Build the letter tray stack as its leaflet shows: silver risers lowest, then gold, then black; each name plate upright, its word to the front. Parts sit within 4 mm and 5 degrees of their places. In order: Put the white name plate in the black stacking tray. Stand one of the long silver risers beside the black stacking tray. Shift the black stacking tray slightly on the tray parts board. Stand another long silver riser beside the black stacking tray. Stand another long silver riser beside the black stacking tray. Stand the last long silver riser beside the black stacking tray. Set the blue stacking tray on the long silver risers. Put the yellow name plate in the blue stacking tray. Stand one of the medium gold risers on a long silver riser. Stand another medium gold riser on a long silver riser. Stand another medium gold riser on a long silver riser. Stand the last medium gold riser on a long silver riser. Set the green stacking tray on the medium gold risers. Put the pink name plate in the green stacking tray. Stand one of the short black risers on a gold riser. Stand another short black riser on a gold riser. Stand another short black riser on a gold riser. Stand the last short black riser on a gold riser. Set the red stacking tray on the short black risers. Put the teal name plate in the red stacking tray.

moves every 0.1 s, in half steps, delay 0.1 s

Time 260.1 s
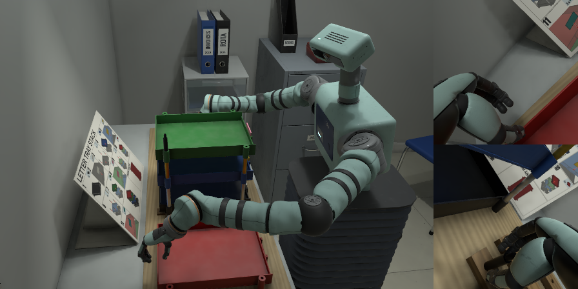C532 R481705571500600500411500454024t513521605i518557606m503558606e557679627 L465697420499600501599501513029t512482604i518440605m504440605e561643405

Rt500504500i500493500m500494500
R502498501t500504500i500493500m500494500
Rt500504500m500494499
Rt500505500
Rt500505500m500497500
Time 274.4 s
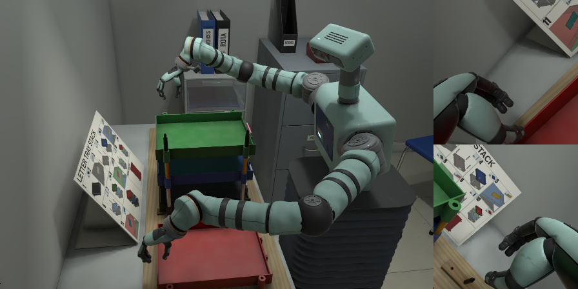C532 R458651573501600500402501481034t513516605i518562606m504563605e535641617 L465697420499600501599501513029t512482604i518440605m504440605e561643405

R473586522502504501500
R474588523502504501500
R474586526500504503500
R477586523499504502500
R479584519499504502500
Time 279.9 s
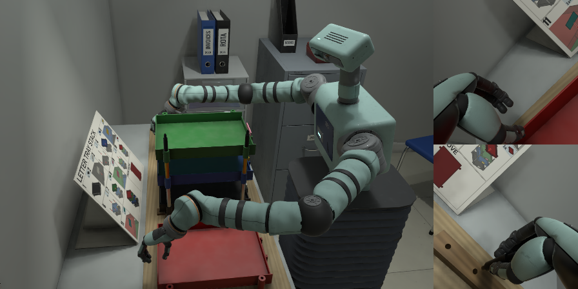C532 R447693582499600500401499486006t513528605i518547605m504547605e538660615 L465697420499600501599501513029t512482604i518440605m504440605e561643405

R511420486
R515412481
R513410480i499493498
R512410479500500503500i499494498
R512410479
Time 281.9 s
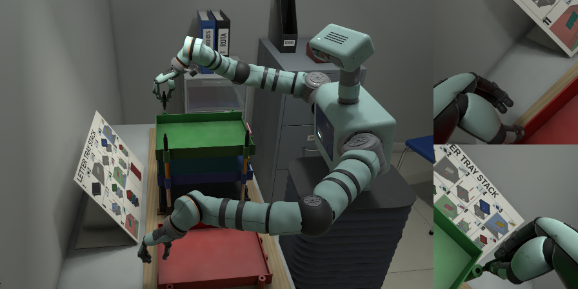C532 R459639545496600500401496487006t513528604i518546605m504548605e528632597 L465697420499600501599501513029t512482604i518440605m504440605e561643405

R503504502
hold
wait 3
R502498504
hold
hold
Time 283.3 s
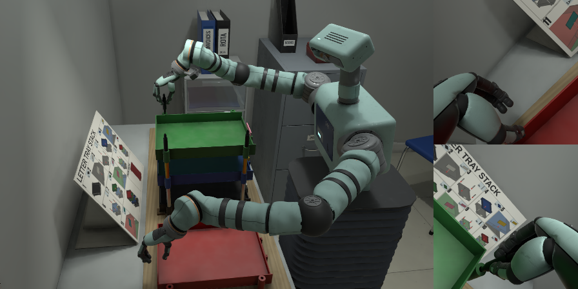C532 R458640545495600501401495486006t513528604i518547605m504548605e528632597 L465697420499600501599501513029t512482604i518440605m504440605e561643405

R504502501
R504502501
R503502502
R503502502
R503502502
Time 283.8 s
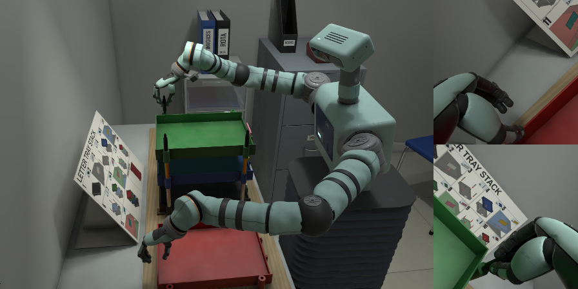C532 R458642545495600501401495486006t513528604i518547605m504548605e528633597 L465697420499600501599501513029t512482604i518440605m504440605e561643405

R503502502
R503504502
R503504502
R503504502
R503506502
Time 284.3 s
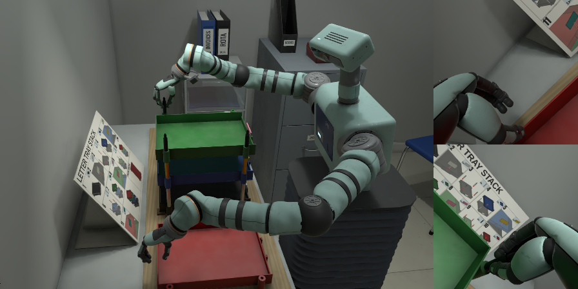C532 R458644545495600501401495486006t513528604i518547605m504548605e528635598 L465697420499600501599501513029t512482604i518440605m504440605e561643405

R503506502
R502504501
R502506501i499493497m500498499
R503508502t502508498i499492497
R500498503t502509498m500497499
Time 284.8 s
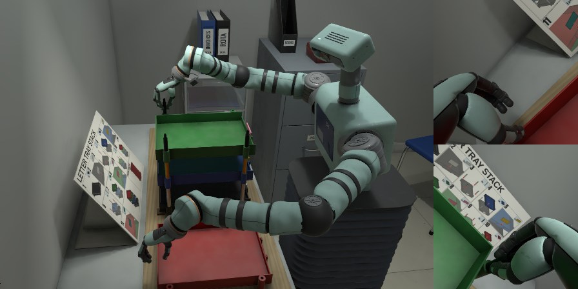C532 R459646545495600501401495486006t513529604i518545605m504548605e528636598 L466697420499600501599501513029t512482604i518440605m504440605e561643405

R500494503t502509497m500496498
R503496502t500510497m500495498
Rm500494497
Rt498507498
hold
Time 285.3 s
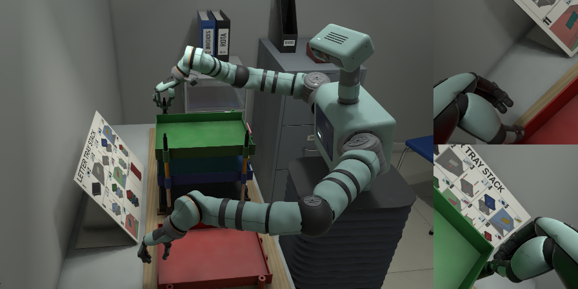C532 R458645545495600501401495486001t515531604i517542604m503548605e528635598 L465697420499600501599501513029t512482604i518440605m504440605e561643405

Rt497507498
Rt499503499i500499500m501497499
R503496502t501500500i500501500m500501500
Rt500499500i500502500
Rt500498500i500502500m500502500
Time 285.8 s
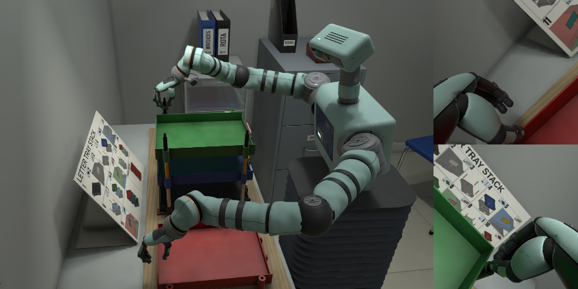C532 R458645545495600501401495486003t516530604i517542604m503549605e528635598 L465697420499600501599501513029t512482604i518440605m504440605e561643405

Rt500498500i500503500m500502500
R503496502t500497500i500504501m500503500
Rt499491500i500515501m500509500
Rt498488500i500520501m500511500
Rt498490500
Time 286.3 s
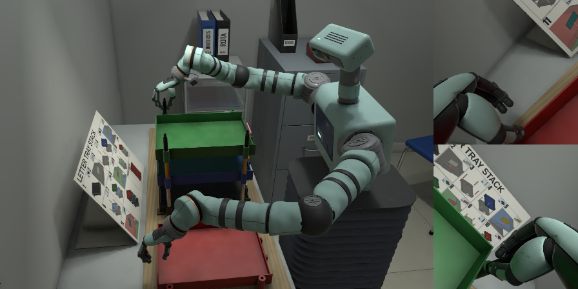C532 R458645545495600501401495486021t515523604i517555605m503557605e528635598 L465697420499600501599501513029t512482604i518440605m504440605e561643405

Rt498494500i500508500
Ri500501500
hold
hold
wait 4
R503488502
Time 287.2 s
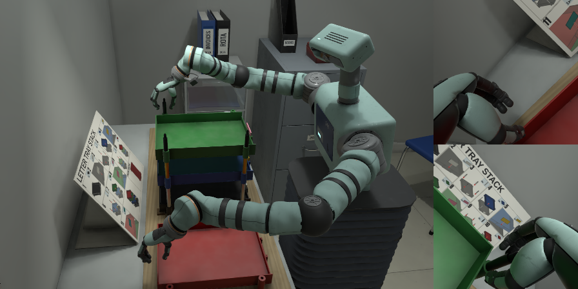C532 R458645545495600501401495486033t513516604i517562605m503562605e528635598 L465697420499600501599501513029t512482604i518440605m504440605e561643405

R503480505
R501480518
R498482534
R497486552
R495494565
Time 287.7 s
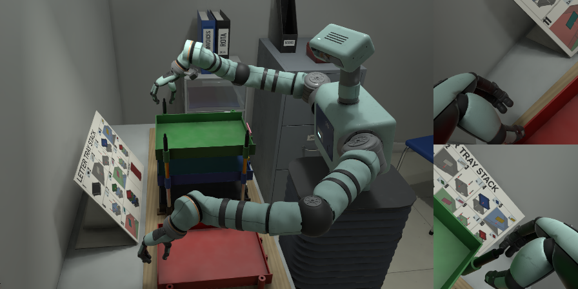C532 R458641550495600501401495486033t513516604i517562605m503562605e529634600 L465697420499600501599501513029t512482604i518440605m504440605e561643405

R491504575500502500500
R489516581
R486536578500504497500
R483550573500506497500
R482556570501506498500
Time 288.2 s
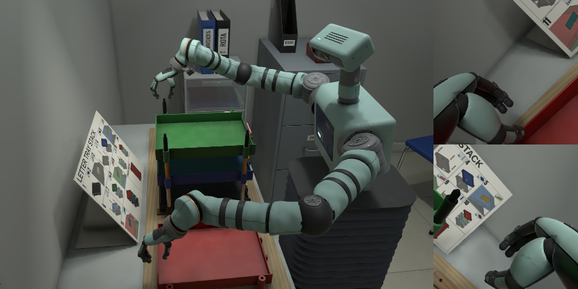C532 R454649572496600500401496489033t513516604i517562605m503562605e533639612 L465697420499600501599501513029t512482604i518440605m504440605e561643405

R484556569501506498500
R484558569498506499500
R485560570498506499500
R485560570501506498500
R484560569501506498500
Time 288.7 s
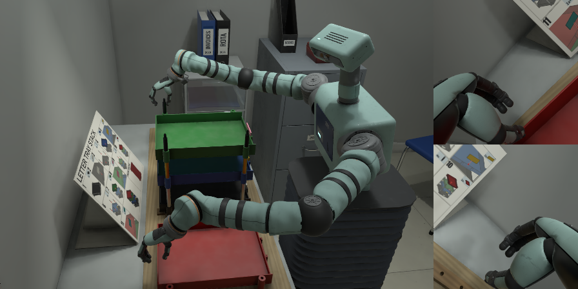C532 R449666592498600500400498495033t513516604i517562605m503562605e537647619 L465697420499600501599501513029t512482604i518440605m504440605e561643405

R482558568498506499500
R480558566498506499500
R482560565500506500500
R487564558500506500500
R494566539
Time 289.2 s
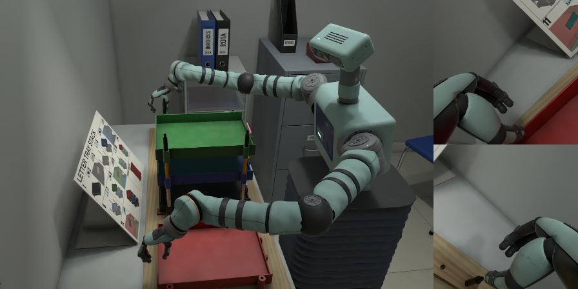C532 R443684610500600499400500500033t513516604i517562605m503562605e538653620 L465697420499600501599501513029t512482604i518440605m504440605e561643405

R502568517
R503562505502500501500
R503554502
R506542499
R507534498
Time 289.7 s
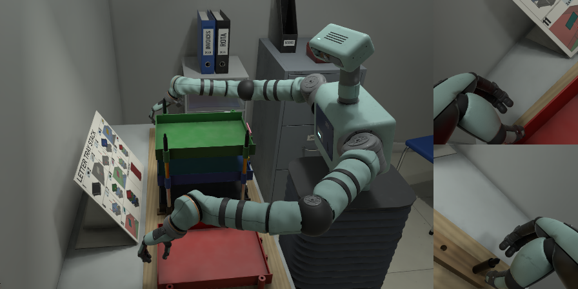C532 R443701612500600500400500501033t513516604i517562605m503562605e540660619 L465697420499600501599501513029t512482604i518440605m504440605e561643405

R506522499
R503512500
R503504500
hold
hold
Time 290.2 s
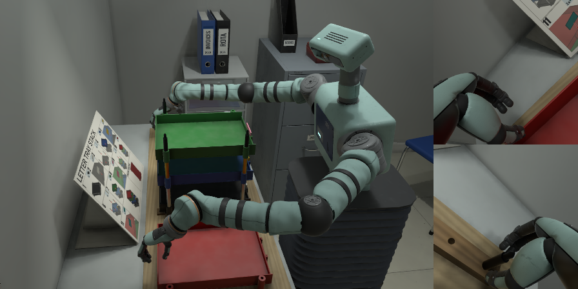C532 R443705612500600500400500501033t513516604i517562605m503562605e540662618 L465697420499600501599501513029t512482604i518440605m504440605e561643405

hold
hold
R504494498
hold
R504496498
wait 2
R503498500t500503500i500498500m500497500
R501502498t500505500i500496500m500495500
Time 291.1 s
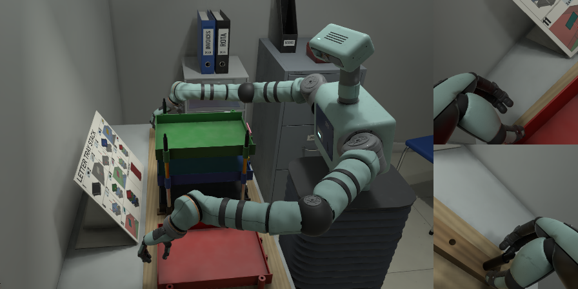C532 R443705612500600500400500501033t513516604i517562605m503562605e540662618 L465697420499600501599501513029t512482604i518440605m504440605e561643405

R501502498t500505500
R504500498t500505500i500496500m500495500
R504500498t500504500i500497500m500495500
Rt500504500i500497500m500495500
R503496500t500504500i500497500m500495500
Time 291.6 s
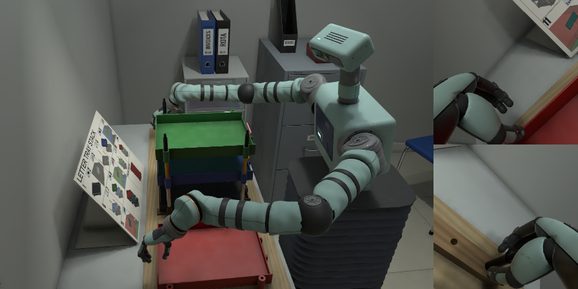C532 R443706611500600500400500501020t513523604i517557605m503554605e540663618 L465697420499600501599501513029t512482604i518440605m504440605e561643405

Rt500504500i500497500m500495500
Rt500504500i500497500m500495500
Rt500504500i500497500
Rt499504500i500497500
Ri500496501
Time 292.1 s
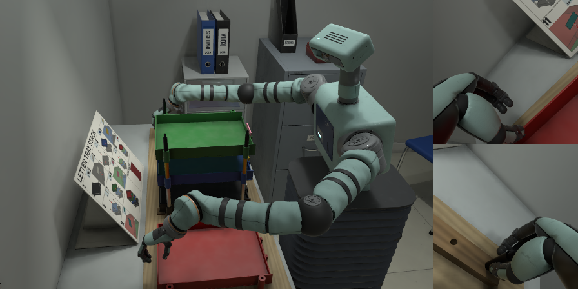C532 R443706611500600500400500501009t513529605i517552605m503548606e540662618 L465697420499600501599501513029t512482604i518440605m504440605e561643405

Rt499499500
Ri500496500
Rt500505499i500498499m501498499
Rt501511497i500497498m501497499
Ri500498499
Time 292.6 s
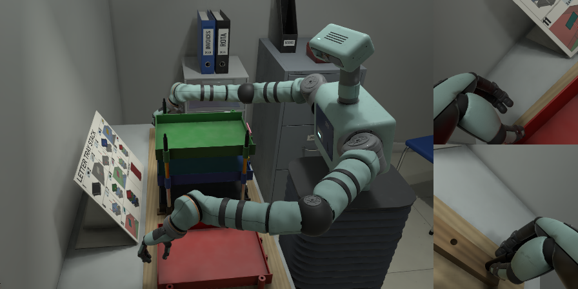C532 R443706611500600500400500501007t513529605i517550605m504548605e540662618 L465697420499600501599501513029t512482604i518440605m504440605e561643405

Ri500497499m500496499
Ri500496498
Ri500495498
Rm500496498
hold
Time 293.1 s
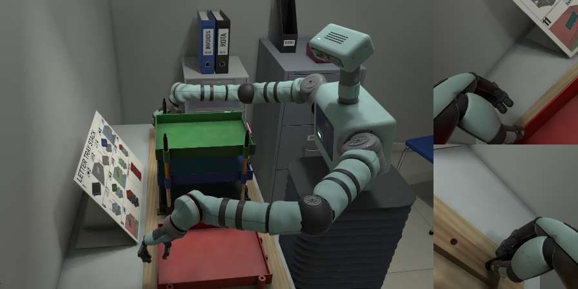C532 R443706611500600500400500501006t513531604i518550605m503547606e540662618 L465697420499600501599501513029t512482604i518440605m504440605e561643405

hold
R504492501
R504486501
R504478498
R504470498
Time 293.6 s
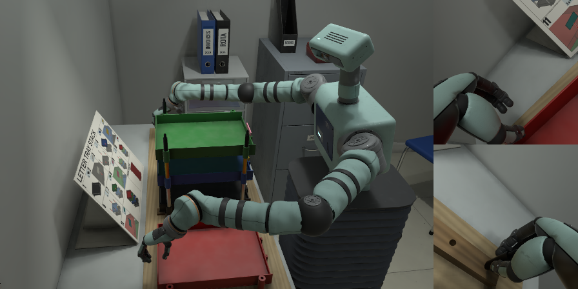C532 R443704611500600500400500501006t513531604i518550605m503547606e540662618 L465697420499600501599501513029t512482604i518440605m504440605e561643405

R504458501
R506450499
R513444493
R524438486500498500500
R540438478500494500500
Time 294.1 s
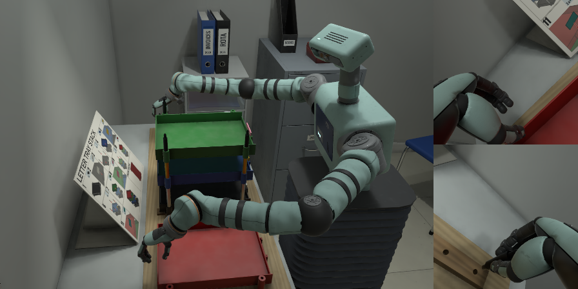C532 R445692610500600500400500501006t513531604i518550605m503547606e540658621 L465697420499600501599500513029t512482604i518440605m504440605e561643405

R554442471500492500500t500509497m501496498e524484537
R561442465500492500500t501510497i499494498m501495498
R564442461498492499500
R564444461498492499500
R560442463498492499500
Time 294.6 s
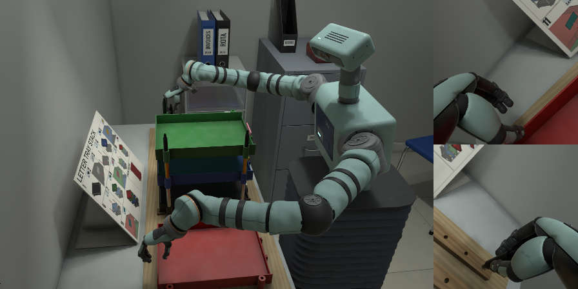C532 R461675600498600501400498493005t514531604i517550605m504547606e549653633 L466697420499600501599500513029t512482604i518440605m504440605e561643405

R559442465498492499500t500510496
R561444465498492499500
R561446465498492499500
R560444463498492499500
R560444463498492499500
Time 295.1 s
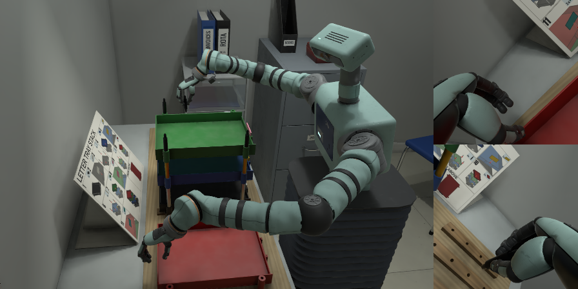C532 R477660590497600500401498486005t514531604i517550605m504547606e554644638 L465697420499600501599501513029t512482604i518440605m504440605e561643405

R561442465498492499500
R561444465498492499500
R563444463500492500500
R564444461500492500500
R562444460498492499500t499510497i500494498
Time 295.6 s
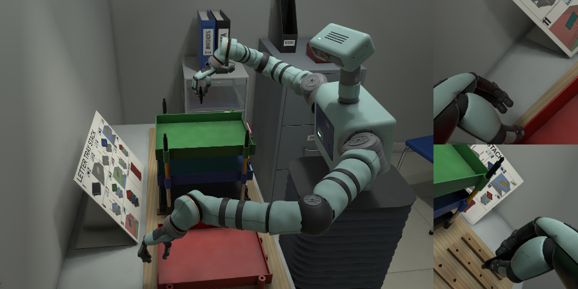C532 R494645580496600500402496479005t514531604i517550605m504547606e556633640 L465697420499600501599501513029t512482604i518440605m504440605e561643405

R562448457498490499500
R563454453498492499500
R562466445498492499500
R560478441499492502500
R555490444
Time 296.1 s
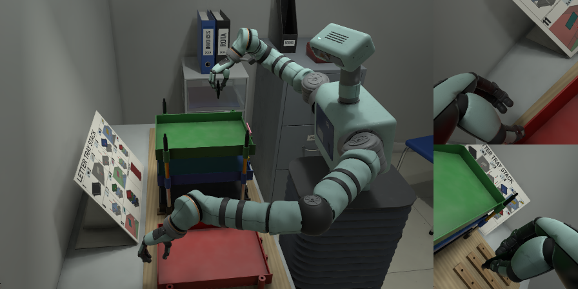C532 R510636566495600499404495472005t514531604i518550605m504547606e555624637 L465697420499600501599501513029t512482604i518440605m504440605e561643405

R550498450498496499500e477488477
R544502458498494499500
R536504465
R524508476
R516514487498498499500
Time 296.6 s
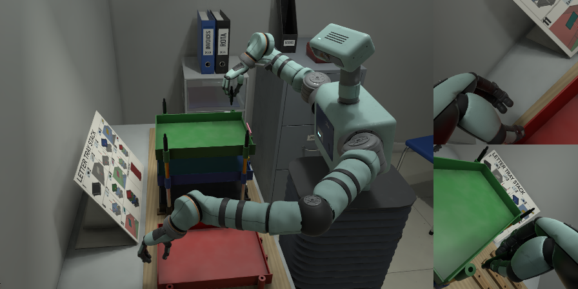C532 R520637555496600499405495469005t514531604i518550605m504547606e550620632 L465697420499600501599501513029t512482604i518440605m504440605e561643405

R509514495t498508498i500495499
R506508499t498506498i500496499
R502502501
R502500501i499497499m500496498
hold
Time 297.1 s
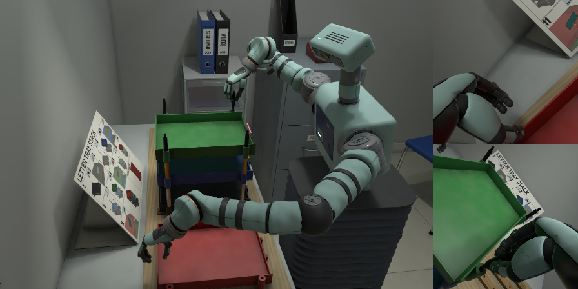C532 R521640554496600498405496468005t513530604i518550605m504547606e550621633 L465697420499600501599501513029t512482604i518440605m504440605e561643405

hold
hold
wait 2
R502498504
hold
hold
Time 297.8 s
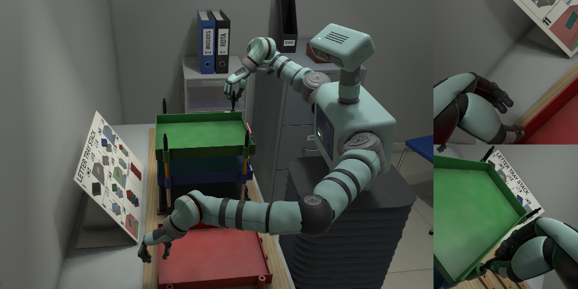C532 R521640554496600498405496468005t513530604i518550605m503547605e550621633 L465697420499600501599501513029t512482604i518440605m504440605e561643405

hold
R503498500502500501500
R502500497503500502500
R502500497
R501500498502500501500
R503500500
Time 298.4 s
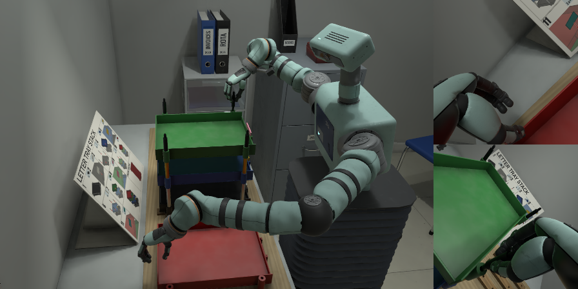C532 R521641554495600500405495468005t513530604i518550605m503547605e550621632 L465697420499600501599501513029t512482604i518440605m504440605e561643405

R503500500
R503502500
R502502501
R502502501
R502504501
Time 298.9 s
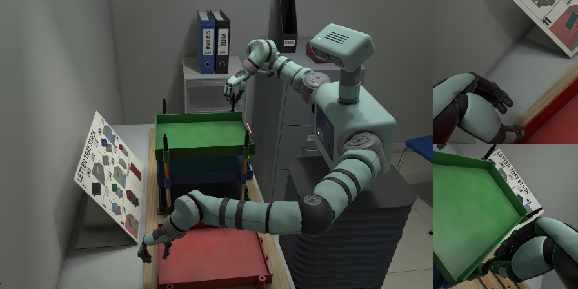C532 R520642554495600500405495468005t513530604i518550605m503547605e549622632 L465697420499600501599501513029t512482604i518440605m504440605e561643405

R502504501
R502504501
R503504500
R503504500
R503506502
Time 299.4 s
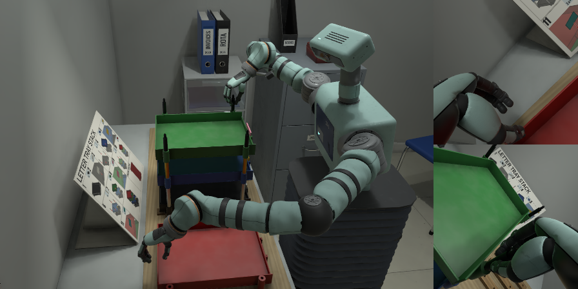C532 R520644553495600500405495468005t513530604i518550605m503547605e549623632 L465697420499600501599501513029t512482604i518440605m504440605e561643405

R503506502
R503504502
R503504500
R503504500t500508498
R502496501t500509497i500496499m500496498
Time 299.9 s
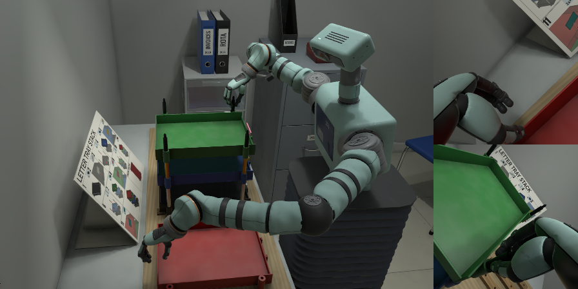C532 R521645554495600500405495468005t513530604i518550605m503547605e549624633 L466697420499600501599501513029t512482604i518440605m504440605e561643405

hold
hold
Rt500509497i500495498m501495498
hold
hold
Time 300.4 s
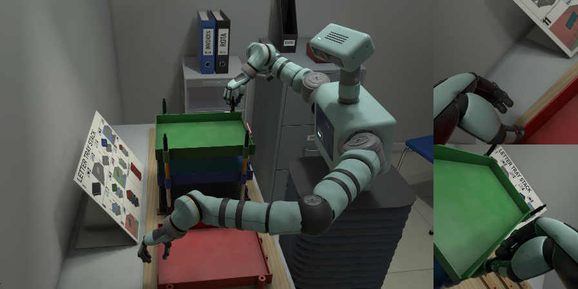C532 R521645554495600500405495468005t513531604i518550605m503547605e550623633 L465697420499600501599501513029t512482604i518440605m504440605e561643405

Rt500507498i499497499m500496498
Rt500502500i500499500m500499500
Rt500499500i500501500m500501500
Rt500499500i500501500m500502500
Rt500498500i500502500m500502500
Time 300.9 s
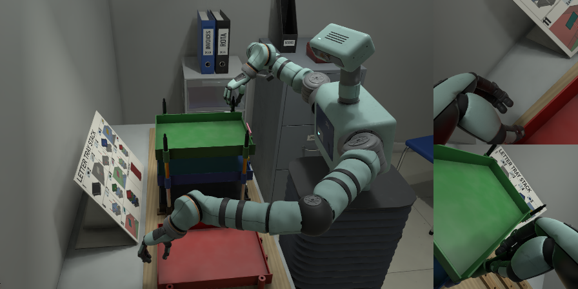C532 R521645554495600500405495468007t514529605i518551605m503548606e550623633 L465697420499600501599501513029t512482604i518440605m504440605e561643405

Rt500498500i500503500m500503500
Rt500494500i500506500m500508500
Rt499489500i500511500m500513500
Rt499489500
Ri500506500
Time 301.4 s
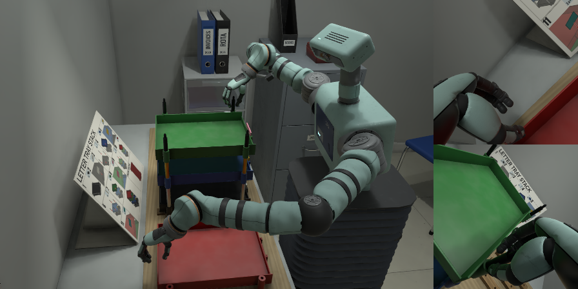C532 R521645554495600500405495468024t513522605i518559605m503558606e550623633 L465697420499600501599501513029t512482604i518440605m504440605e561643405

hold
hold
Ri499500500
hold
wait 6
R503492500e506482499 L503488502
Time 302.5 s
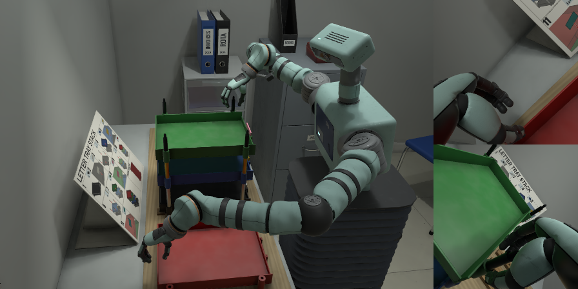C532 R521645554495600500405495468034t512516605i517563605m503562606e550623633 L465697420499600501599501513029t512482604i518440605m504440605e561643405

R506476499e522446505 L503472502e502504507
R507458501500500503500e533424506 L504456501e504504511
R507450501e530426504 L506450499499500502500e503496515
R503452502e523436500 L504452501e501492518
R499462502e516448500 L502464501500500500500e497494523
